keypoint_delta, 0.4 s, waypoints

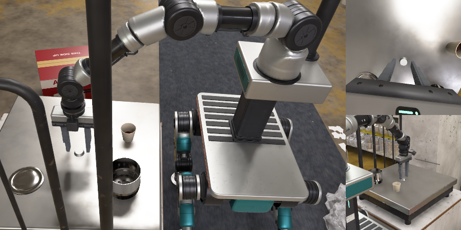R -218 846 719, 0 100 0, 100 0 4, 54. Camera 1025, 8 67 73, 99 -12 0

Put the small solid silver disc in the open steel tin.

R501516499499499500499499500
